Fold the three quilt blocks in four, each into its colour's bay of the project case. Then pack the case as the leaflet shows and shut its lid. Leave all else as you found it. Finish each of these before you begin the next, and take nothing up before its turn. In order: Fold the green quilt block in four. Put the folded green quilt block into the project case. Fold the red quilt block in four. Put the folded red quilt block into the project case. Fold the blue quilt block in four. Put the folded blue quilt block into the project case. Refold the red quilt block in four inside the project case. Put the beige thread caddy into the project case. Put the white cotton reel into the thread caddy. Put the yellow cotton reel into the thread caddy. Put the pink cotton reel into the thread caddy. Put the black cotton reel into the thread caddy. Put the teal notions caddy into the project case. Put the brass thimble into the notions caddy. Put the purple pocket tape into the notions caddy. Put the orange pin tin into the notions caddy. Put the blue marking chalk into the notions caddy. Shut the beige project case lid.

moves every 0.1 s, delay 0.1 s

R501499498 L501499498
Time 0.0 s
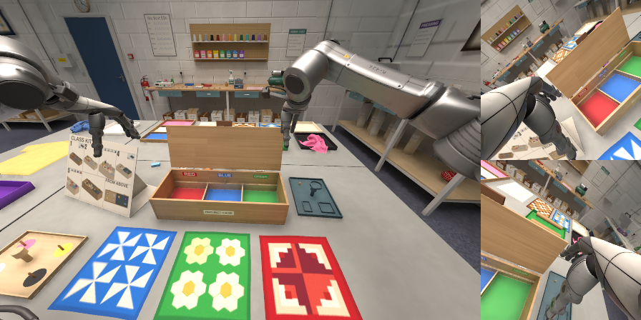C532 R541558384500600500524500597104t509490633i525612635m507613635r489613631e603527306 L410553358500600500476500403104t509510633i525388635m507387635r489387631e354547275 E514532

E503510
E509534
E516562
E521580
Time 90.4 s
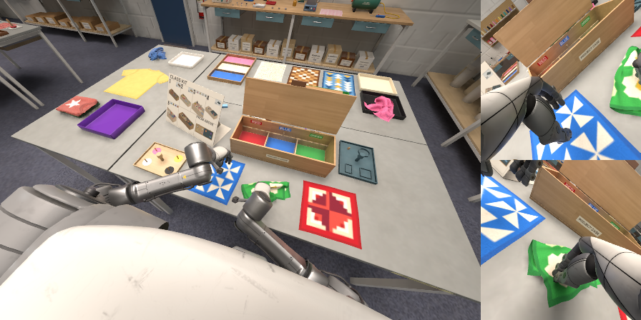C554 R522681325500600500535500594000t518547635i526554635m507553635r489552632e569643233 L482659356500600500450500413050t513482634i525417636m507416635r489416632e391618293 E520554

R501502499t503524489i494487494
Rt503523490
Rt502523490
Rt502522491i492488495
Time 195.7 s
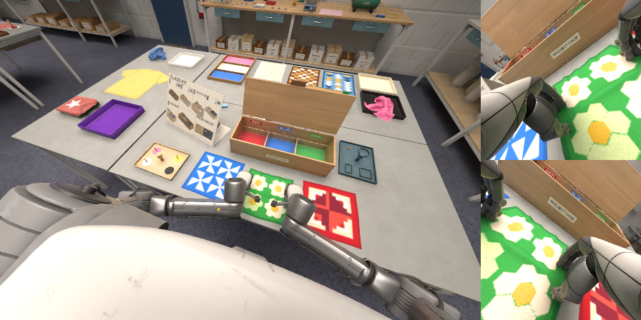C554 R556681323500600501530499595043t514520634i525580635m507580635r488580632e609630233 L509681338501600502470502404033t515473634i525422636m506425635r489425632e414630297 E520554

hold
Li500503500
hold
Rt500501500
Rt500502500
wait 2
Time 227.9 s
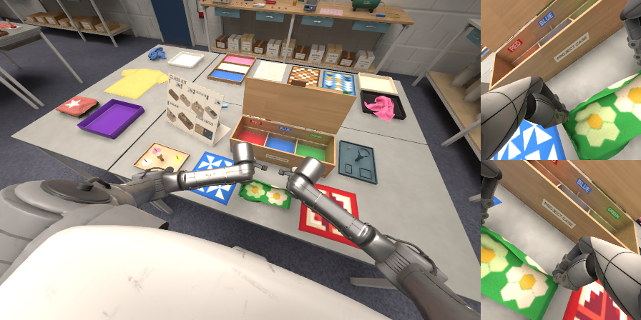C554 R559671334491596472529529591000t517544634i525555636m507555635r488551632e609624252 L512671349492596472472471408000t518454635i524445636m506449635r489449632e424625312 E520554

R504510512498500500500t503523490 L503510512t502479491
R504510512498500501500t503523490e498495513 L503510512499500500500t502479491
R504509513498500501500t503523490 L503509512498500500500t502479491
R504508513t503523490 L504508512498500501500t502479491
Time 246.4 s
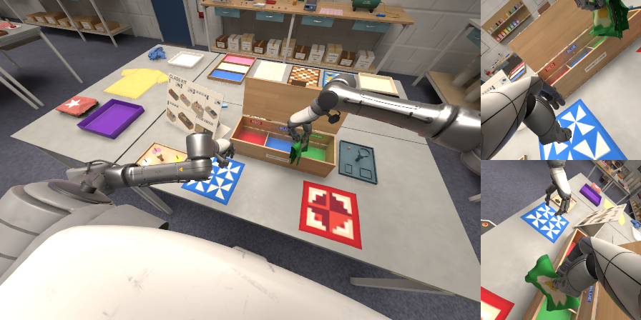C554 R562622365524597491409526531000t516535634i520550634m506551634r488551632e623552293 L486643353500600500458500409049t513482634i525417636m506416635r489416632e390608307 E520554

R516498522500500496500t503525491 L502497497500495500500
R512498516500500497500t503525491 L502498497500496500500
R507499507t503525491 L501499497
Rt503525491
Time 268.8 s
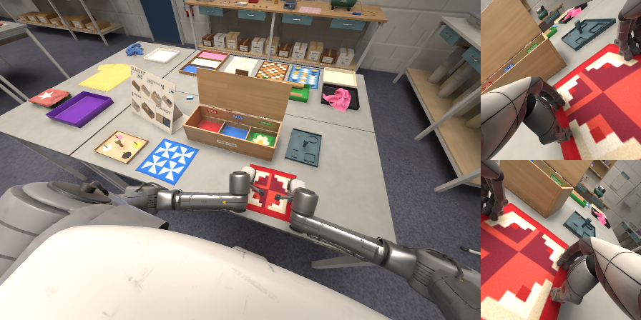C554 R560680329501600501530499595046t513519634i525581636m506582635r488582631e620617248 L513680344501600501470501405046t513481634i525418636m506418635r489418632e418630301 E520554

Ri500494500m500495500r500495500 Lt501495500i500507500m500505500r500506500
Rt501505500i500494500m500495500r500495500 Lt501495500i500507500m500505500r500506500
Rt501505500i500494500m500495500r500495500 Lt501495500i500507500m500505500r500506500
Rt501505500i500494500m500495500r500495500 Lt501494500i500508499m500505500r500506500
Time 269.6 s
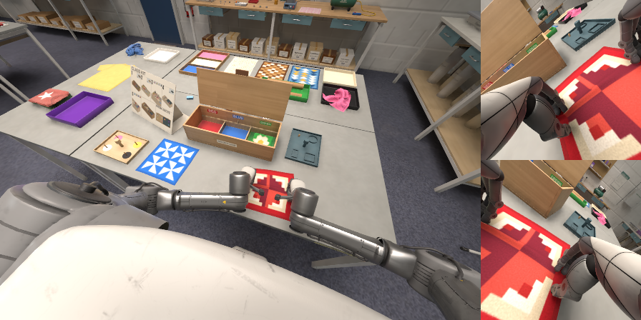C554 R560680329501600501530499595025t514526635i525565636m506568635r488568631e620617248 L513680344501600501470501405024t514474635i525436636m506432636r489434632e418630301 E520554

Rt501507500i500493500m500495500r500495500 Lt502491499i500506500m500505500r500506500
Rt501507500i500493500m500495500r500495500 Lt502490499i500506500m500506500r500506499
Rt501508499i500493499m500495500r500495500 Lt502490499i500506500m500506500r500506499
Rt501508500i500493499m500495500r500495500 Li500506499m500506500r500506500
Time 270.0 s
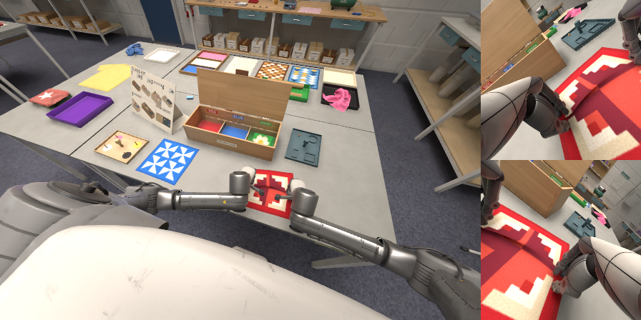C554 R560680330501600501530499595012t515532635i525557636m506562635r488562631e620617248 L513680344501600501470501405010t516467635i525443636m506439636r489442631e418630302 E520554

Rt501507500i500495499m500495500r500495500 Lt501492500i500506499m500506500
Rt501506500m500495500r500494500 Lt501492500m500506500r500504500
Rt501508500m500495500r500494500 Lt502491499m500506499
Rt501508500m500495500r500495500 Lt502489499
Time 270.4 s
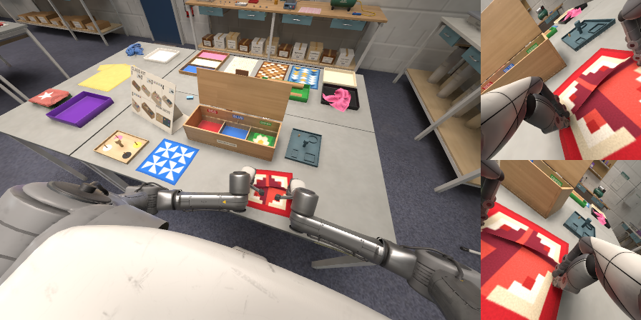C554 R560680330501600501530498595000t517539635i525551635m506556636r488555632e620617248 L513680344501600501470501405000t516463636i525450634m506445636r489448631e418630302 E520554

Rt501508499m500496500 Lt502491499m500502499
Rt501508498i500498499m500499499 Lt502485496i499503499m500505498
Rt502515495i498494497m500497498 Lt503476491i497508497m499509496
Rt503523492i497489496m500495497 Lt504470488i496511495m499511495
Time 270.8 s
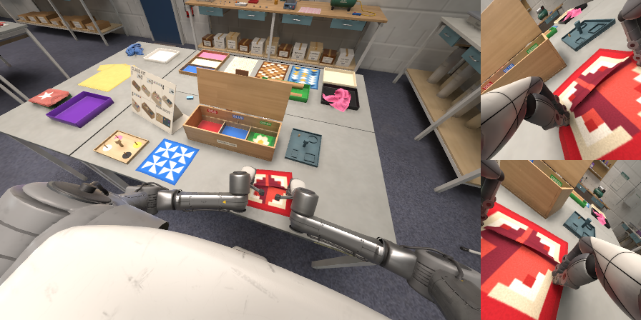C554 R560680330501600501530498595000t517542636i525551635m506552635r488551632e620617248 L513680344501600501470501405000t517459636i524451634m507445637r489449631e418630302 E520554

Rt503528489i496488495m500493497 Lt503472488
Rt503527489 Lt503472489i499511495
Rt503525489m499494497 Lt504471488
Rt503525489i497485494 Lt504471488
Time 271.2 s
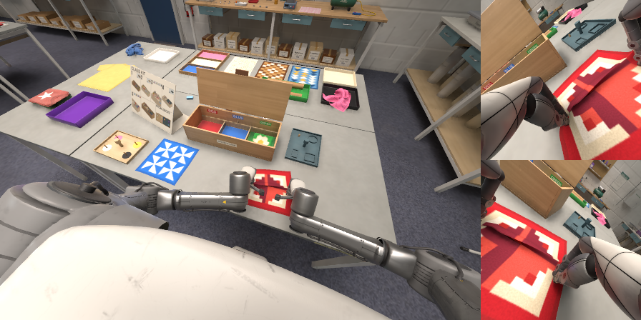C554 R560680329501600502530498595000t518545635i524553635m507551635r488551632e620617248 L513680344501600502470502405000t517460636i520450634m507446636r489449631e418630301 E520554

Rt503525489 Lt504471488
Rt503525489 Lt504471488
Rt503526489 Lt504471488
Rt503526489 Lt504471488
Rt503527489 Lt504471488
Rt503527489 Lt504471488
Rt503527489 Lt504471488
Rt503527489 Lt504471488
Rt503527489 Lt504471488
Rt503527489 Lt504471488
Rt503527489 Lt504471488
Rt503527489 Lt504471488
Rt503527489 Lt504471488
Rt503527489 Lt504471488
Rt503527489 Lt504471488
Rt503527489 Lt504471488
Rt503527489 Lt504471488
Rt503527489 Lt504471488
Rt503527489 Lt504471488
Rt503527489 Lt504471488
Rt503527489 Lt504471488
Rt503527489 Lt504471488
Rt503527489 Lt504471488
Rt503527489 Lt504471488
Rt503527489 Lt504471488
Rt503527489 Lt504471488
Rt503527489 Lt504471488
Rt503527489 Lt504471488
Rt503527489 Lt504471488
Rt503527489 Lt504471488
Rt503527489 Lt504471488
Rt503527489 Lt504471488
Rt503527489 Lt504471488
Rt503527489 Lt504471488
Rt503527489 Lt504471488
Rt503527489 Lt504471488
Rt503527489 Lt504471488
Rt503527489 Lt504471488
Rt503527489 Lt504471488
Rt503527489 Lt504471488
Rt503527489 Lt504471488
Rt503526489 Lt504471488
R500500498t502519492i503489496m500501499r500505501 L499501499t502478492i501507497m500504497r500495501
R500498499499500500500t499498498i505502500m501514502r500519502 L499499499t499499497i503491502m500487500r500483502
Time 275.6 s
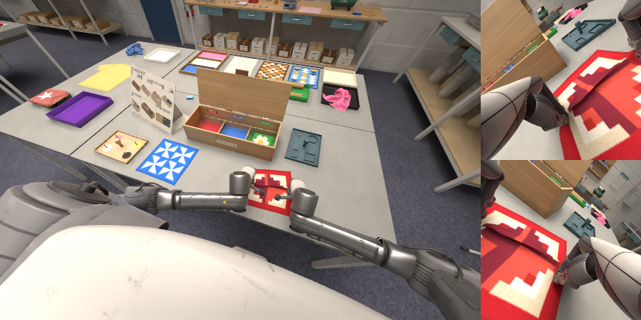C554 R560680330501600502530498595000t517544635i519554635m506550634r488551632e620617248 L513680344501600502470502405000t517460636i521450634m507446636r489449631e418630301 E520554

R500496499t496477499i503523501m501528501r500532502 L499497499499500500500t497520499i503473503m500475500r500471502
R500495500499500500500t496473500i502529501m500529501r500522499 L500495499t496525499i503469502m499470500r500471500
R500494499t497479500 L500494499t497521500i501476500m500481499r500484498
R499494499i501513499m500509500r500506498 L500494499t499508499i500487498m500493499r500494498
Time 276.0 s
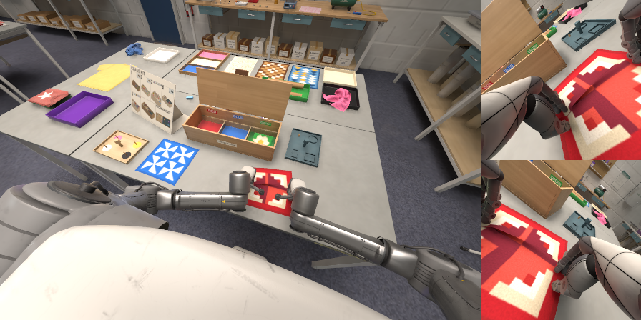C554 R560679329501600500530499595032t514526635i524571637m507575636r488579633e621617248 L513679344501600501470501405033t514475635i525429637m507423636r489421633e418629301 E520554

R499495499 L500494499
R500495499 L500494500
R500494499 L500495500
R500494500 L500495500
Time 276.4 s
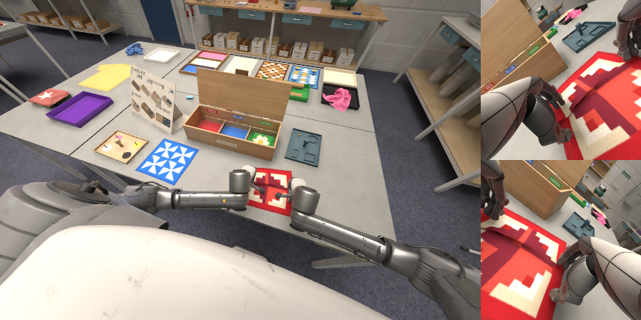C554 R560677329501600500530500595051t513517634i525584636m507584636r488585631e621616248 L513677344501600501470501405051t513483634i525416635m507415635r489415631e418629302 E520554

R500495500 L500494500
R500495500 L500494500
R500494500 L500495499
R499494500 L500495499
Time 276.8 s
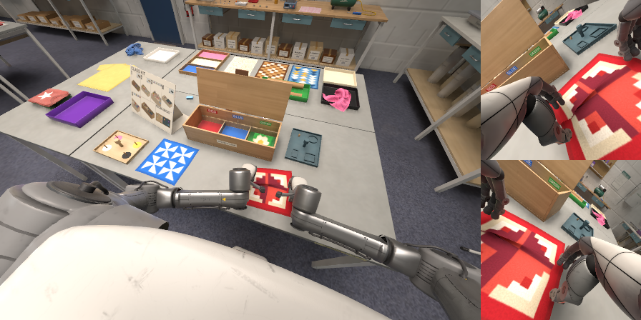C554 R561675329501600500530500595051t513517634i525584636m507584636r488585631e621615249 L513675344501600501470501405051t513483634i525416635m507415635r489415631e418629302 E520554

R499494500 L500494500
R500495500 L500494500
R501496500 L500496500
R500498500
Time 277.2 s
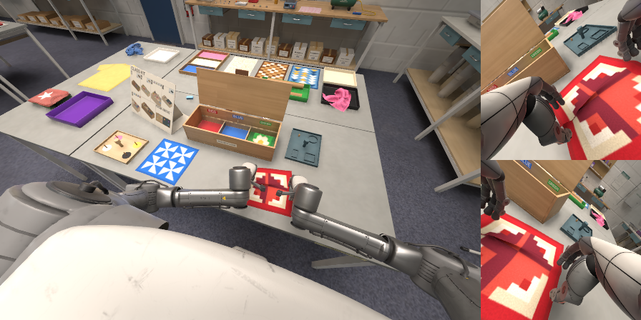C554 R561673330501600500530500595051t513517634i525584636m507584636r488585631e622615249 L513673344501600501470501405051t513483634i525416635m507415635r489415631e418629303 E520554

hold
hold
R499500502500499500500t500501500r500499500 L499500499500499500500t500499500m500501500r500501500
R499500505500498500500t500497500i500503500m500503500r500503500e501495507 L498501499500498500500t501496500i500504500m500504500r500504500
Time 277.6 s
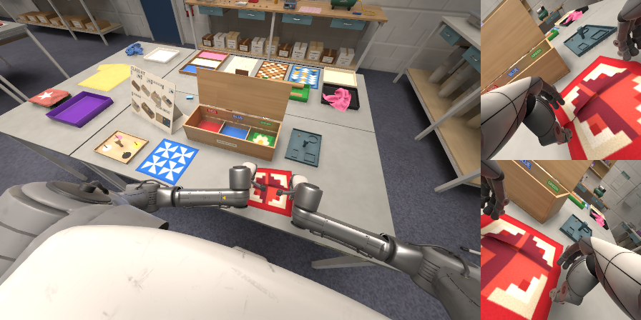C554 R561672330501600500530500595051t513517634i525584636m507584636r488585631e622615249 L513672345501600501470501405051t513483634i525416635m507415635r489415631e418629303 E520554

R499501507500497500500t499496500i500504500m500505500r500504500 L498502500500497500500t501495500i500505500m500505500r500505500
R499502508500496500500m500504500 L498502500500496500500i500505500m500505500r500505500
R498503508500496501500 L498503499500495500500t500500501i500501500m500501500
R499504506500496501500 L499504498500496500500t500491499i499505499m500503499r500502500e504502500
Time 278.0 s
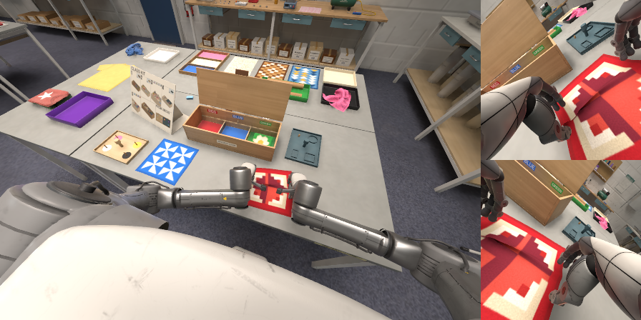C554 R560674333501600500525500597059t512514634i525588636m507589636r488589631e622613252 L513674345501600500475500403041t514478634i525421635m507421635r489420631e419629302 E520554

R500505502500497500500 L499505498500497500500t500500501i500501500m500501500
R500505500 L499505499t500498500i500501500m500501500
R499506499 L500506499500499500500t500502500
R499507499 L500508499
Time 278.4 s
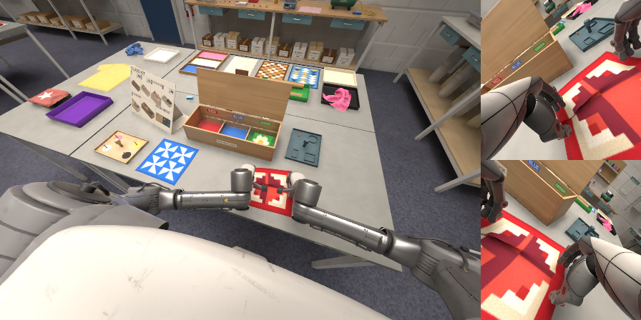C554 R560676335500600500522500598059t512513634i525588636m507589636r488589631e622613253 L513676344501600500479500402037t514476634i525423635m507422635r489422631e420630301 E520554

R500508499 L499509499
R500508499 L500509499
R500507499 L500507500
R500506499 L499505500
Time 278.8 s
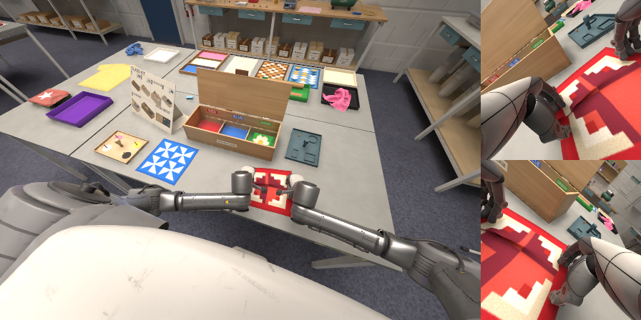C554 R560680335500600499522500598059t512513634i525588636m507589636r488589631e621614252 L513680344500600500479500402038t514476634i525423635m507422635r489422631e420631300 E520554

L500503499
R499502499500499500500
hold
hold
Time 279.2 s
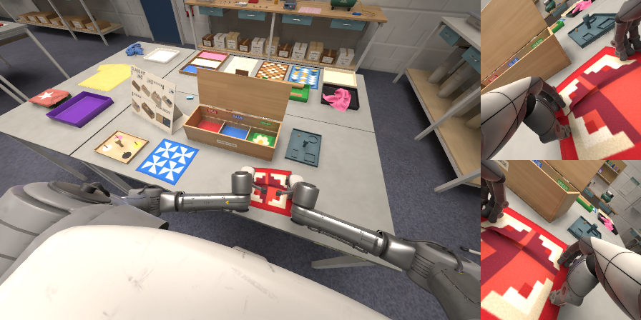C554 R560680335501600500521499598059t512513634i525588636m507589635r488589631e621615252 L513681345501600500479501402037t514476634i525423635m507422635r489422631e421631300 E520554

Rt500503500i500499500m500498500r500498500 Lt500499500m500501500r500502500
Rt501506500i500495500m500495500r500495500 Lt501496500i500504500m500504500r500505500
Lr500505500
Ri500495500m500495500r500495500 Lm500504500r500505500
Rt501504500i500495500m500495500r500495500 Lt501496500i500504500m500504500r500505500
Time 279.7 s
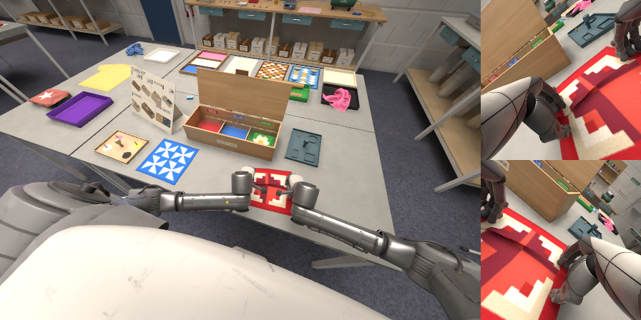C554 R560680335500600500521500598051t513517634i525585636m507584635r488584631e621615252 L513681345501600500479500402033t514475634i525426635m507426635r489427631e421631300 E520554

Rt501504500i500494500m500495500r500495500 Lm500504500r500505500
Rt501504500i500494500m500495500r500495500 Lt501495500i500504500m500504500r500505500
Rt501505500i500494500m500495500r500495500 Lt501494500i500504500m500504500r500505500
Rt501505500i500494500m500495500r500495500 Lm500504500r500505500
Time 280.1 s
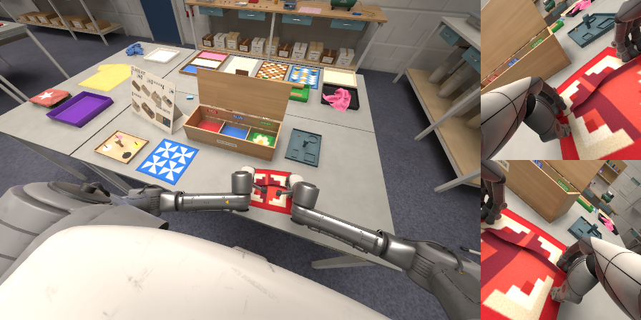C554 R560680335500600500521500598042t514520634i525580636m506578635r488578632e621615252 L513681345501600500479500402028t514475634i525430635m507431635r489433631e421631300 E520554

Rt501505500i500493500m500495500r500495500 Lt501493499i500504500m500504500r500505500
Rt501505500i500493500m500495500r500495500 Lt501492499i500504500m500504500r500505500
Rt501505500i500493500m500495500r500495500 Li500504500m500504500r500506500
Rt501505500i500493500m500495500r500495500 Lt501494500i500504500m500504500r500506500
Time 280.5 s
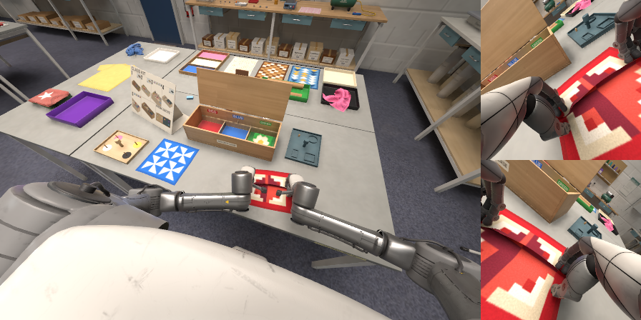C554 R560680336500600500521499598030t514526634i525573636m506571635r488571632e621615252 L513681345501600500479500402019t515471634i525435635m507436635r489439632e421631300 E520554

Rt501505500i500493499m500495500r500494500 Lt501494500i500504500m500504500r500506500
Rt501505500i500492499m500495500r500494500 Lt501494500i500504500m500505500r500506500
Rt501505500i500493500m500495500r500494500 Lt501492499i500504500m500505500
Rt501506500i500495500m500495500r500494500 Lt501492499i500504500m500505500
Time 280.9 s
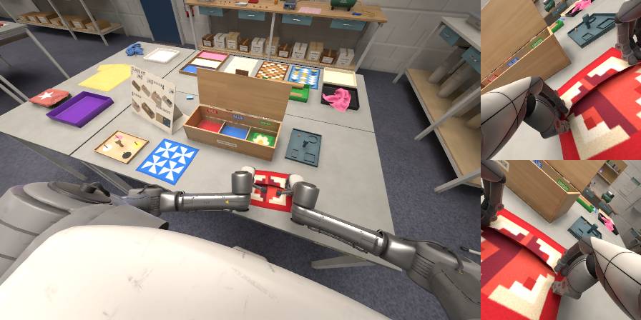C554 R560680335500600500521500598017t515531635i525564635m506565635r488564632e621615252 L513680345501600500479500402012t515469635i525439635m507441635r489447632e421631300 E520554

Rt501506500i500494500m500495500r500494500 Lt502491499i500505500m500505500
Rt501507500i500493500m500494500r500494500 Li500505500m500505500
Rt501503499i500492499m500494500r500494500 Lt501491500i500505500m500504500
Ri500497499m500494500r500494500 Lt501491499i500505499
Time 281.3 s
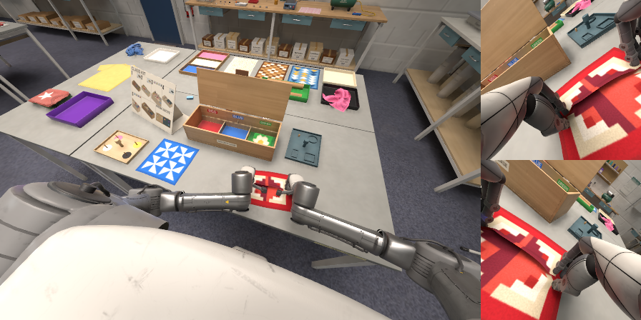C554 R560680336500600500521500598007t516535635i525558637m506558636r488556632e621615253 L513680345501600500479500402003t516465635i525445636m507448635r489448632e421631300 E520554

Rm500494499 L499503500t502490499
Rt501507499i499496499m500499499 Lt502488498
Rt502516496i498491497m500498498
Rt503524492i497487495m499496497 Lt502484496i498505498m500504498
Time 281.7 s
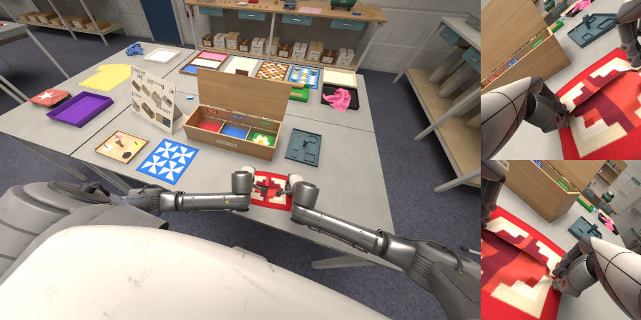C554 R560680336500600500521500598003t516536635i525555636m507555635r488551632e621615253 L513680345501600500479500402000t516463636i526447635m507448636r489448632e421631300 E520554

Rt503525491i497487494m499493496 Lt503476492i497510496m499506497
Rt502521492 Lt504469488i496514494m499509495
Rt502521492i496488495 Lt504469488
Rt502521492m500493497 Lt504469488
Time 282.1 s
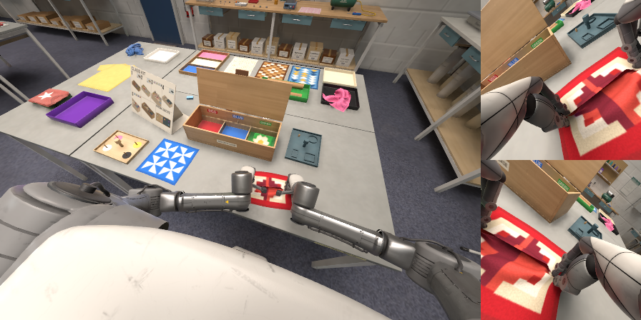C554 R560680335500600500521500598000t517541634i526553635m506555635r488551632e621615252 L513680345501600500479500402000t516462636i528448635m507447636r489448632e421631300 E520554

Rt502521492 Lt504469488
Rt502521492i497487494 Lt504469488i493512495
Rt502521492m499493497 Lt504469488
Rt502521492 Lt504469488
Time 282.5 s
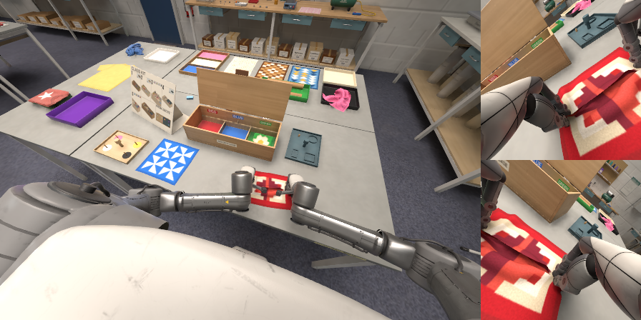C554 R560680335500600500521500598000t517541634i525553635m506555635r488551632e621615252 L513680345501600500479500402000t516462636i527448635m508447636r489448632e421631300 E520554

Rt502521492 Lt504469488
Rt502521492m500493497 Lt504469488
Rt502521492 Lt504469488
R501499499t502521492 L499501500t504469488
R501494499t502521492 L499496500t504469488
R500489499t502521491e504494504 L499490500t504469488
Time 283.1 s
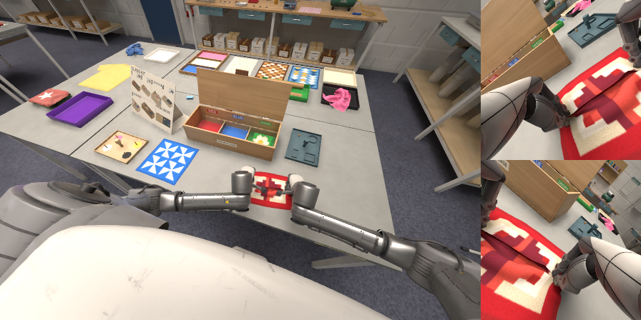C554 R560680335500600500521500598000t517542634i526553635m506554635r488551632e621615252 L513680345501600500479500402000t516462636i526448635m508447636r489448632e420631300 E520554

R499484499t502520492e505492505 L500484499t504469488
R499481499t502520492e505493505 L499482499t504469488
R499482499t502520492e504494504 L499482499t504469488
R500483499499501500500t502520492e503494505 L500482499499501501500t504469488
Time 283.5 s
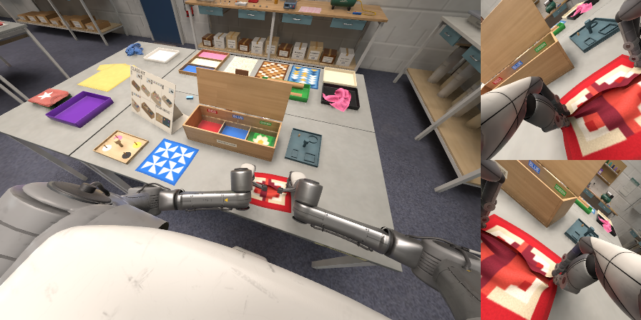C554 R560673335500600500521500598000t517543633i526553635m506553635r488551632e623612253 L512674345501600500479500402000t516462636i526448635m508447636r489448632e420630301 E520554

R500483499498501500500t502520492e503493506 L500483499t504469488
R499484498498501501500t502520492e503493506 L499484498498501501500t504469488
R499484496498502501500t502520492 L498484497497502501500t504469488
R498484494497502500500t502520492 L498483496t504469488
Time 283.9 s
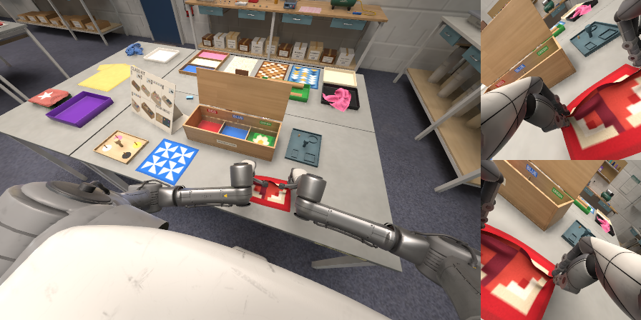C554 R560667334499600498523502597000t517543633i526553635m506553635r488551632e624610255 L512667344500600498478498403000t516462636i526448635m508447636r489448632e420629303 E520554

R497483493497501500500t502520492 L499483495498501500500t504469488e501496509
R497484492498501500500t502520492 L498484494497501501500t504469488e501495509
R497484491498502501500t502520492 L497485494497502501500t504469488
R497484490497502501500t502520492 L497485493498502501500t504469488
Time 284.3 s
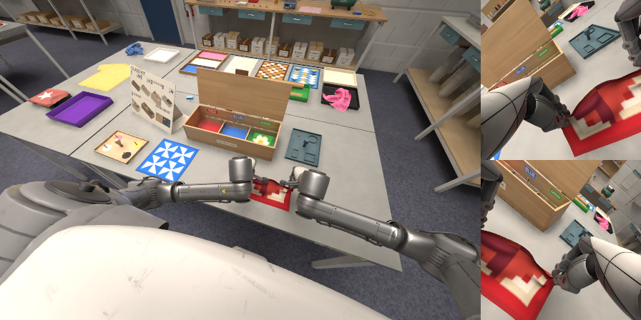C554 R559660331499600494525506597000t517543634i526553635m506553635r488551632e625608256 L511660342499600494476494403000t516462636i526448635m508447636r489448632e420628306 E520554

R496485489497502500500t502520492 L497485492498502501500t504469488
R496486488497501500500t502520492 L497485492497501501500t504469488
R495486487497501501500t502520492 L496486491497501501500t504469488
R496486486498502501500t502520492 L496486490497502501500t504469488
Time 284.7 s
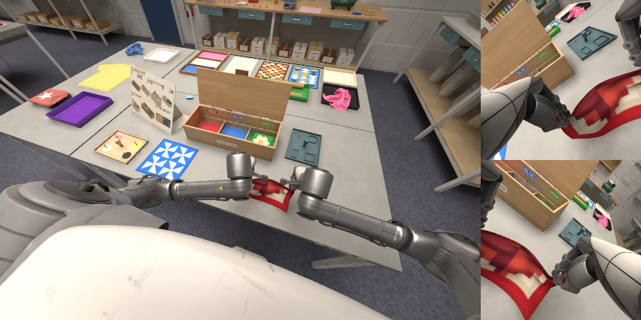C554 R557654326497599490527510596000t517543634i526553635m506553635r488551632e626607257 L510654339498600491474490404000t516462636i526448635m508447636r489448632e420627307 E520554

R496487484498502500500t502520492e502497503 L496486489t504469488
R496488485497501500500t502520492e501496504 L497488490498501501500t504469488
R496490488t502520492e500498503 L497491492498501501500t504469488
R497494493t502520492 L498494495t504469488
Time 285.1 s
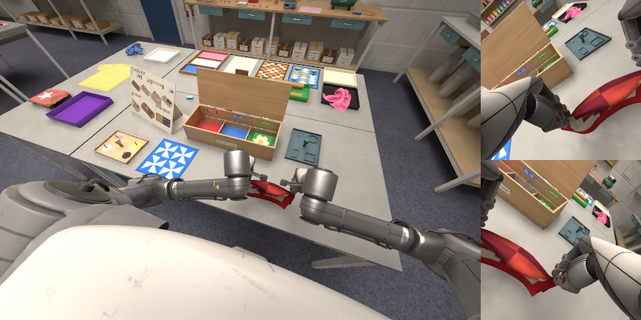C554 R556648321496599487529513595000t517543634i526553635m506553635r488551632e626606257 L509649335496599488472487405000t516462636i526448635m508447636r489448632e421627308 E520554

Rt502520492 L499497497t504469488
R500499499499501500500t502520492 Lt504469488
Rt502520492 Lt504469488m498509495
R499499499500500500500t502520492 Lt504469488
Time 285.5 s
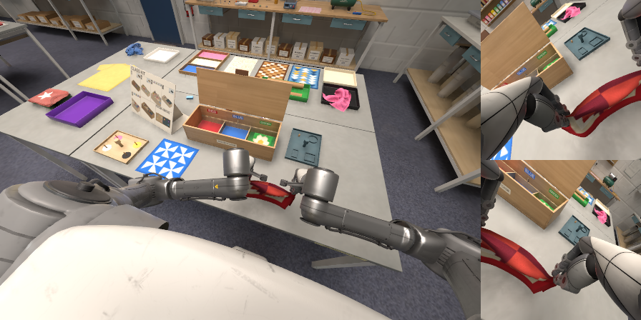C554 R556647319496599486530514594000t517543634i526553635m506553635r488551632e626606257 L508648334496599487471487405000t516462636i526448635m508447636r489448632e421626308 E520554

Rt502520492 Lt504469488
Rt502520492m500494497 Lt504469488
Rt502520492 L500499499t504469488
Rt502520492 Lt504470488
